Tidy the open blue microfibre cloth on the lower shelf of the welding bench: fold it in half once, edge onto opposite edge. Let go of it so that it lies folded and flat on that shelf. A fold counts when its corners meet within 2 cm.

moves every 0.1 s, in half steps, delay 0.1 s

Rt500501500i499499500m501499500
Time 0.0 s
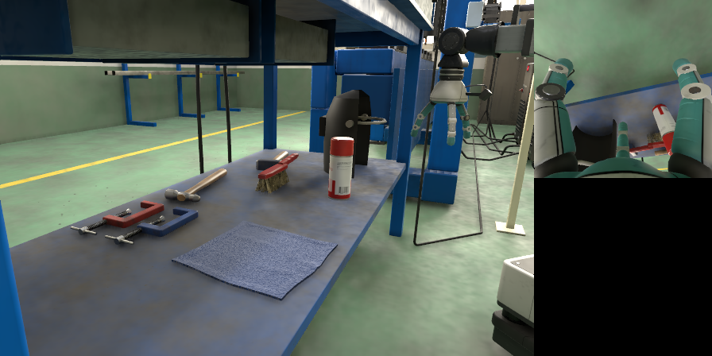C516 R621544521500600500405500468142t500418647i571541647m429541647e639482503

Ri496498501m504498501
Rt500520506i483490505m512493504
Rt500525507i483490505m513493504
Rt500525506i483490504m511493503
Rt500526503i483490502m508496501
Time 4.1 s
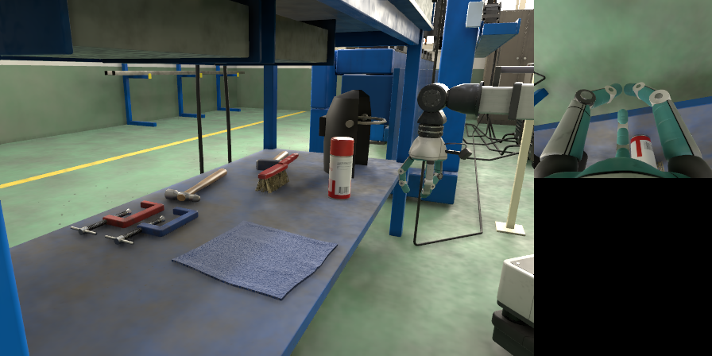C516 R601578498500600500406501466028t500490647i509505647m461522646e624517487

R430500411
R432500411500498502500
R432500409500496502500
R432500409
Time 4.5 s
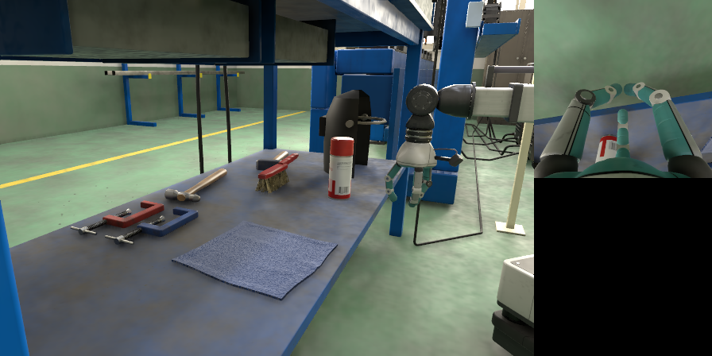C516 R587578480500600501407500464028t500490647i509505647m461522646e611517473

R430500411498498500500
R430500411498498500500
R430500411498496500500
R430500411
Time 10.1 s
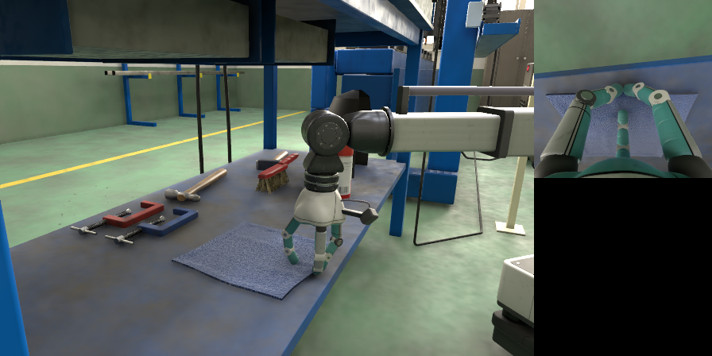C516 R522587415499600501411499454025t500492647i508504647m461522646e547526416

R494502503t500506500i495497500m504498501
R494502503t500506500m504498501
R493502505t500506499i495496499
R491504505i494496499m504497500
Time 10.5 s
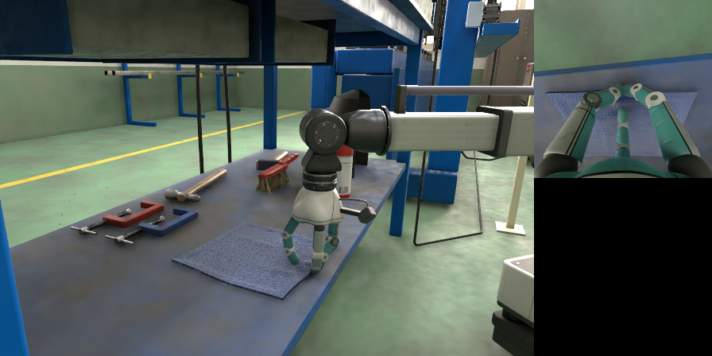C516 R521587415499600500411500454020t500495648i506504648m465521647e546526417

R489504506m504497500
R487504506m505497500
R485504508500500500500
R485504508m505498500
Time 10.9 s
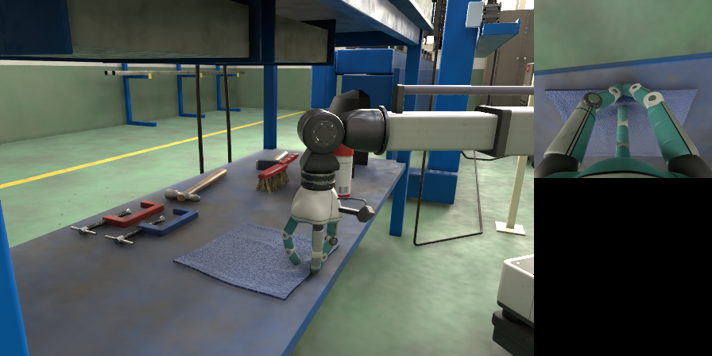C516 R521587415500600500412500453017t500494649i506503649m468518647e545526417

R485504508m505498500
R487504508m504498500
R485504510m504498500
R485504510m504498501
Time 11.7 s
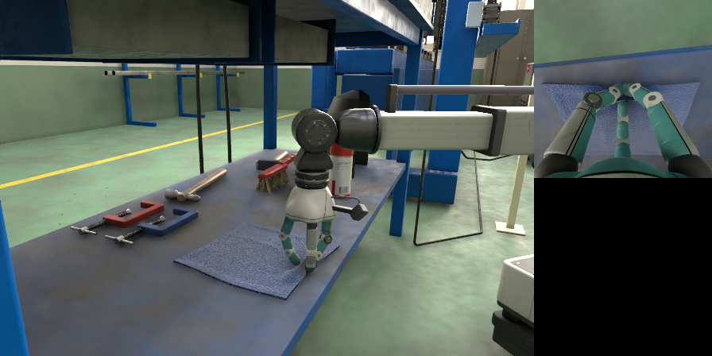C516 R518587417501600499412500453010t500494649i506503649m478513647e543526419

R487504510m505497500
R485504510m504498500
R485504510m504498500
R487504510m504498500
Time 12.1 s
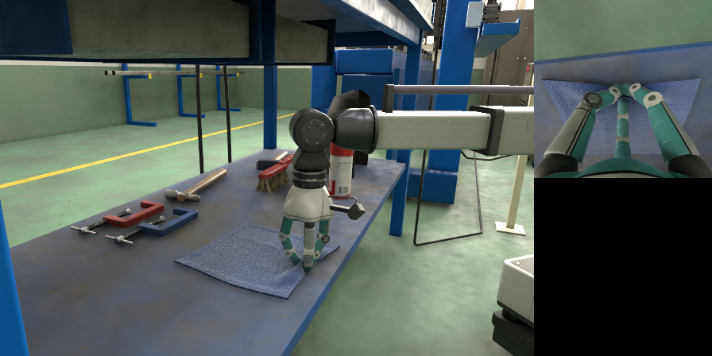C516 R517587417501600499412500453006t500494649i506503649m483510646e542526420

R487504510m504498500
R487504508m504497500
Rm505497500
Rt500510495i490495494m506497497
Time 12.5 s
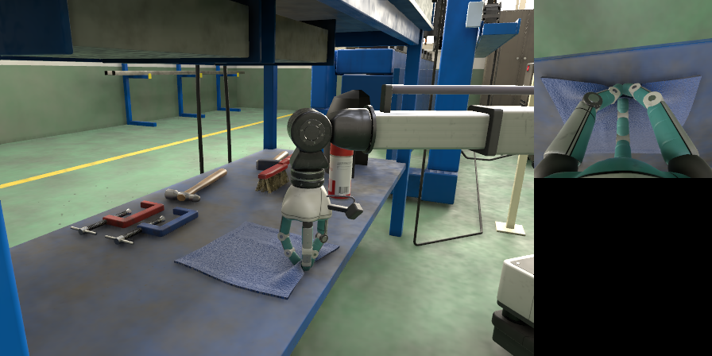C516 R517587418501600499412500453004t500494649i506502649m486508647e541526420

Rt500520488i477488484m518490489
Rt500529481i467482472m528484479
Rt500531478i464479467m531482475
R493504505i465479467
Rm530482476
R493502505503500506500
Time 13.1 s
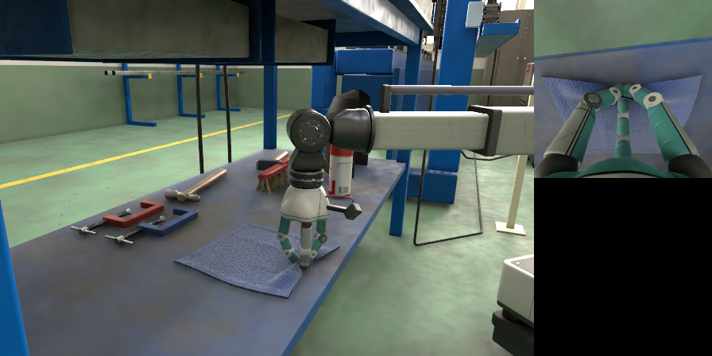C516 R516587418501600500412500453001t500495648i504503648m487508646e541526420

R494502503505500509500
R494502503511500517500
R494498503515500522500
R494494503518500528500
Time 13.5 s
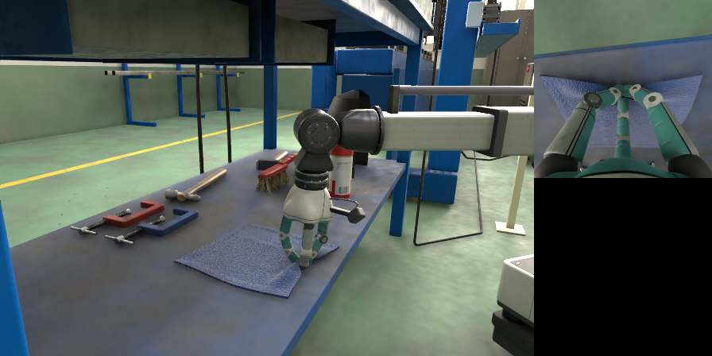C516 R516587418493600504412496453001t500496648i504504648m487508646e544526418

R496486503519500532500
R496480503519500534500
R491474507519500532500
R478472513519500532500
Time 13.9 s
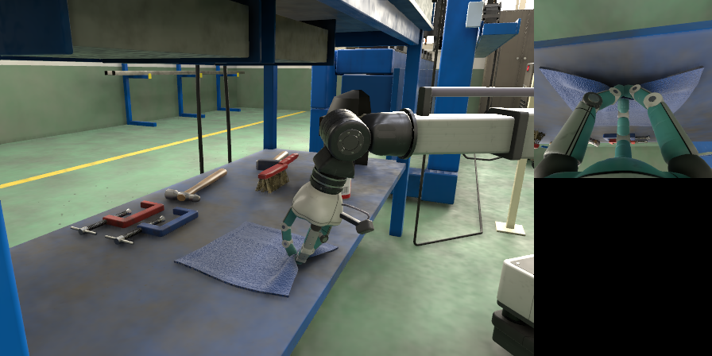C516 R514584419473595517414484452001t500496648i504504648m487508646e555526413

R467472521518500526500
R456482529511500517500
R448490534505500507500
R443496537503500504500
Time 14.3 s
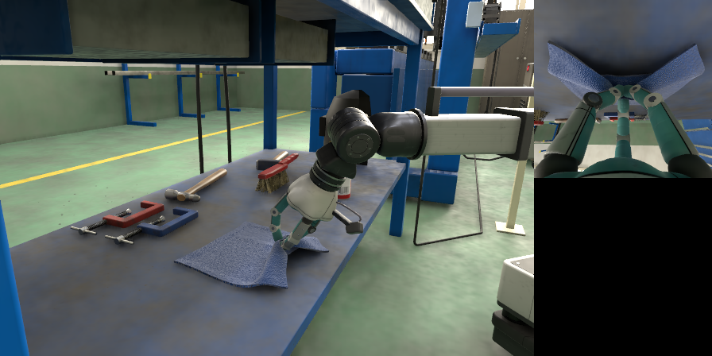C516 R507579424459587526417476450001t500496648i504504648m487508646e558526411

R442498535
R443502537498500498500
R443504537497500496500
R443506537497500494500
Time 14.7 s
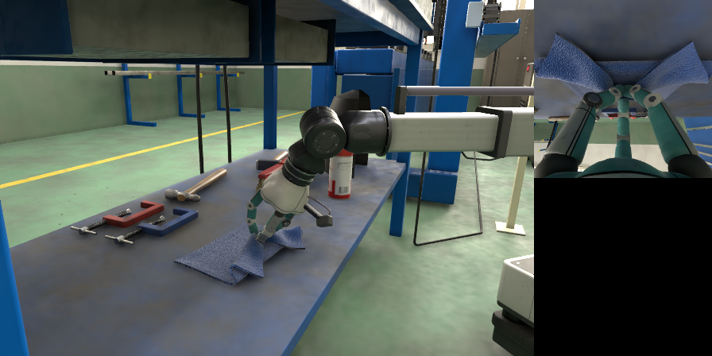C516 R495579432459587526417476450001t500496648i504504648m487509646e546526417

R447508536497500494500
R450508534495500493500
R459506526495500493500
R470504519
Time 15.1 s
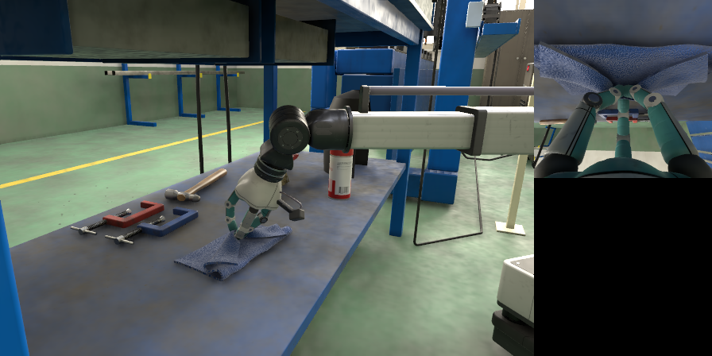C516 R484581439463590523416478451001t500496648i504504648m487509646e533526424

R483502511498500498500
hold
R498500500
hold
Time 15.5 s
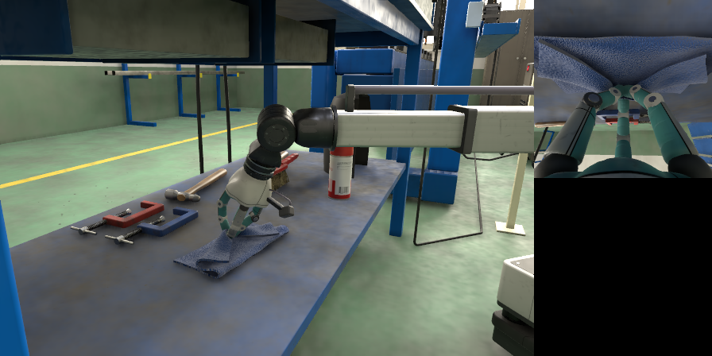C516 R481582441465591522415479451001t500496648i504504648m487509646e527526428

R500500500
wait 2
R498500502500500498500t500529479i467479468
Rt500520485i475484477m523485483
R496504503497500494500t500499495i496496492m507495494
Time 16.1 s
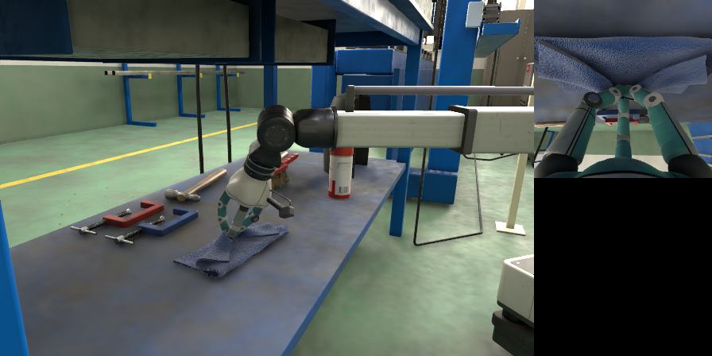C516 R481582441465591522415479451001t500496648i504504648m487509646e527526428

R498506500495500491500t500481500i514507498m494502500
Rt500485499i518510499m491505501
R500502500t500481500i519512501m490506502
Rt500492500i511506502m494504502
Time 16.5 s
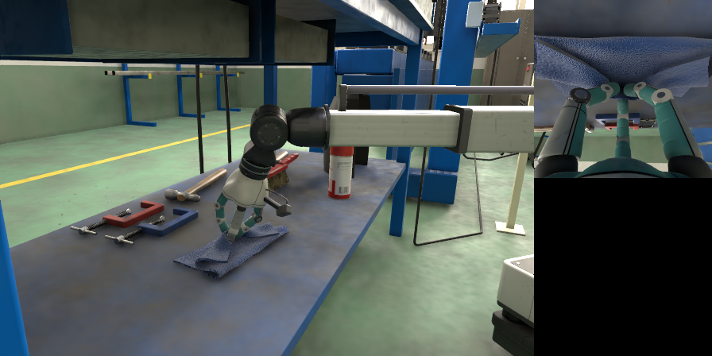C516 R480583441469593520415482451019t500482647i513507645m484509645e524526429

Rt500497500i503502501m498501501
Rm501499499
Rt500506498i493496497m508496497
Rt500508497i490494496m511494495
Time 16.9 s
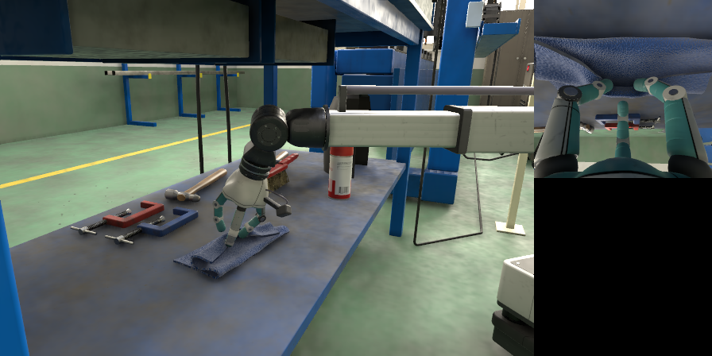C516 R480583441469593520415482451035t500475646i523513646m478513647e524526429

R496498503t500495503i502501502m498501502
R491498505500500502500t500463507i530518507m469518507
R487496508503500504500t500444504i551530504m447530504
R485496510503500504500t500450497i544525499m455526499
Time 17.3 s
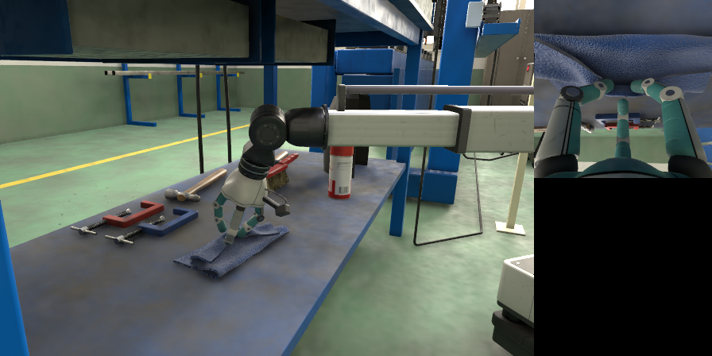C516 R480583442469593520415482451042t500469649i524514648m477513648e524526430

R485496510503500504500t500463492i534519493m470517495
R483498511503500504500t500471488i527516490
R481496511503500506500t500479490i523514490
R481496511503500506500i514509492
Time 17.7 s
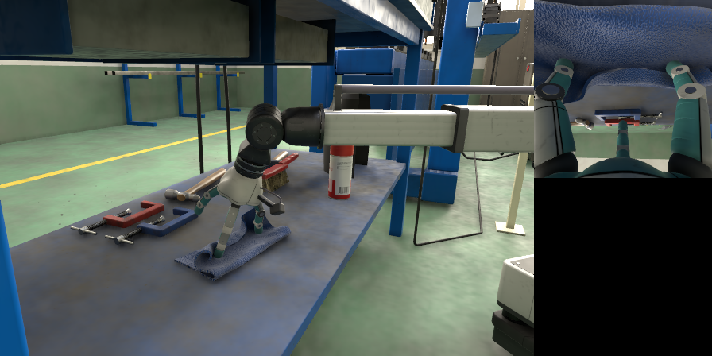C516 R477582444466592522415480451142t500414645i569539648m430540648e522526431

R481494511503500506500t500505503
R481494511505500505500t500513507i496498503
R480492513505500505500t500513507i491494506
R482492513505500507500i490494506
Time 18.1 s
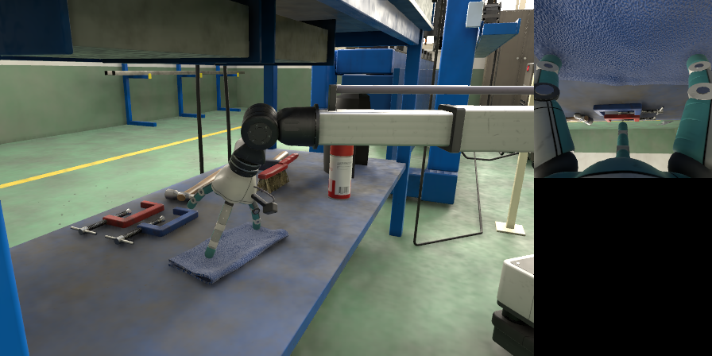C516 R472581446463590524416478451142t500410643i582548641m429541647e520526432

R482490513505500509500t500503501
R481490511505500509500i496498501
R481488511505500509500t500501500
R481486511508500511500
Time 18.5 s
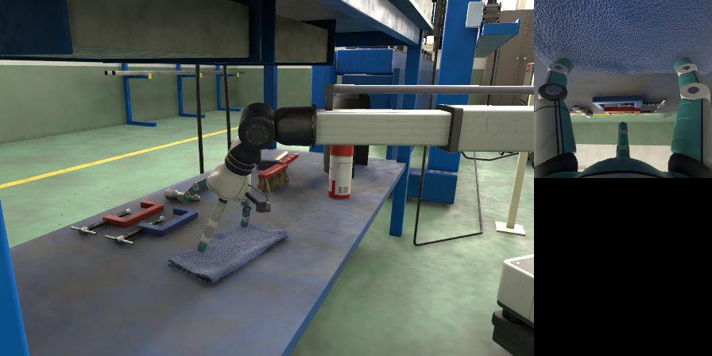C516 R468579449458587527417475450142t500418647i572541647m429541647e519526433

R483484511508500511500
R485484508508500511500
R487484508508500511500
R489484506506500511500
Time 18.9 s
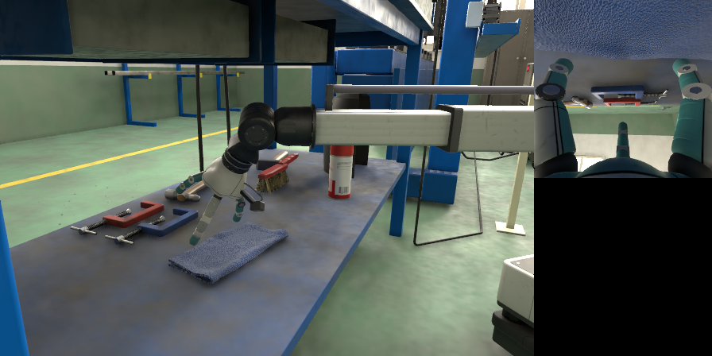C516 R465576451452582531419472448142t500418647i571541647m429541647e519526432

R493488505503500510500
hold
hold
hold
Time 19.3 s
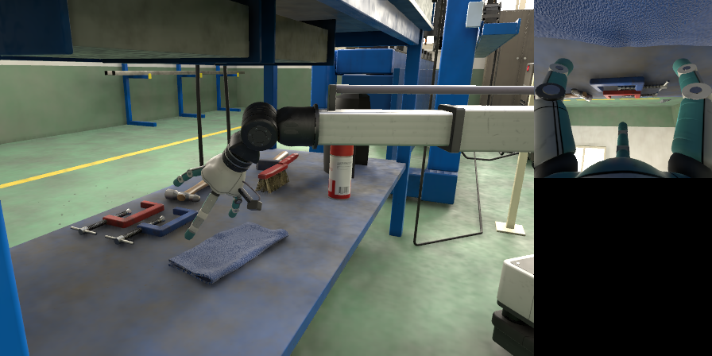C516 R463574452447578533421469448142t500418647i571541646m429541647e520526432

R502496500502500502500
R506490497505500505500
R520482487508500511500
R537474476510500515500
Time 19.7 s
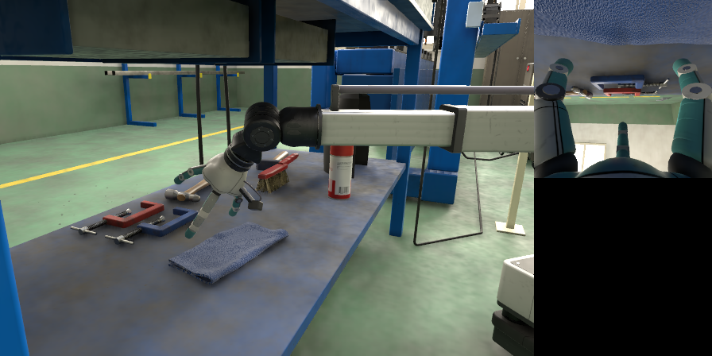C516 R464572452445576535422468447142t500418647i571541646m429541647e521526431

R557476463508500515500
R572484455505500509500
R579492450503500506500
R581496449
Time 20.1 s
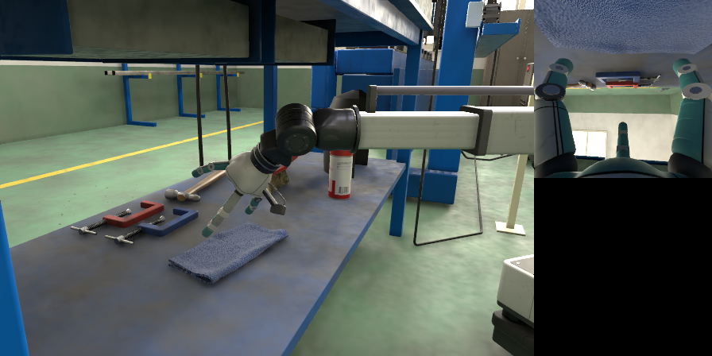C516 R476568444439569539424464445142t500418647i571541646m429541647e536526423

R581498447
R579500450
R572500453
R561500461
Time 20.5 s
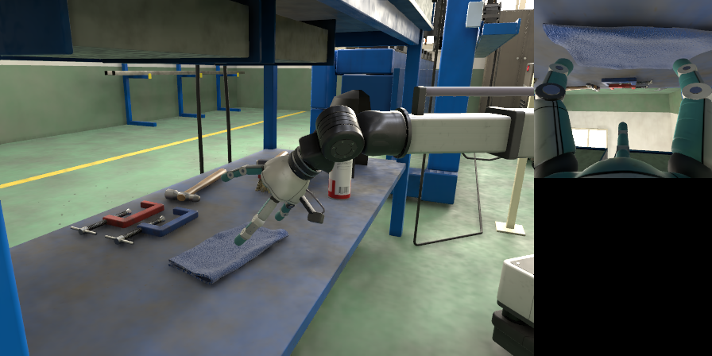C516 R492568433438569539425464445142t500418647i571541646m429541647e553526414

R544500471
R528500482
R513500492
hold
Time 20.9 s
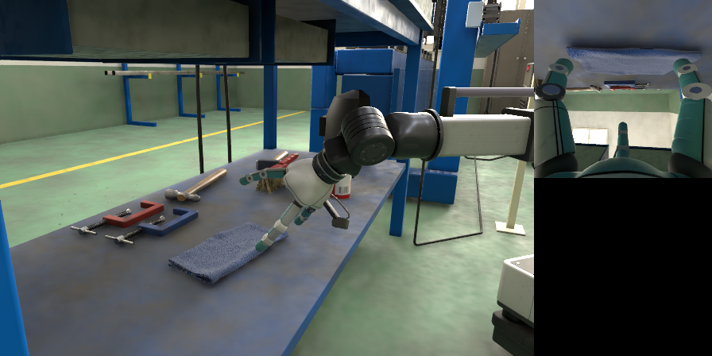C516 R501568428439568539425464445142t500418647i571541646m429541647e563526408

R500500500
hold
hold
hold
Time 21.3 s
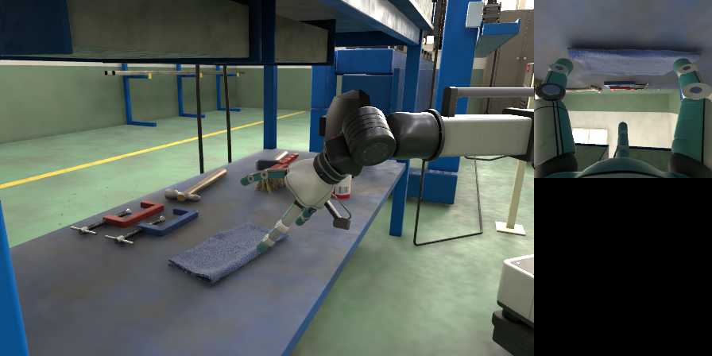C516 R501568428439569539425464445142t500418647i571541646m429541647e563526408

hold
hold
hold
hold
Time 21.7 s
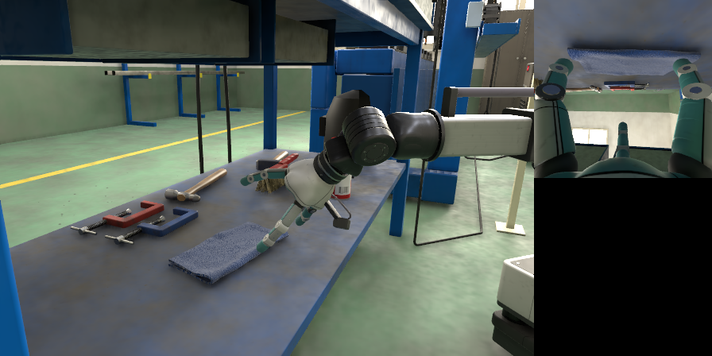C516 R501568428439569539425464445142t500418647i571541646m429541647e563526408

done
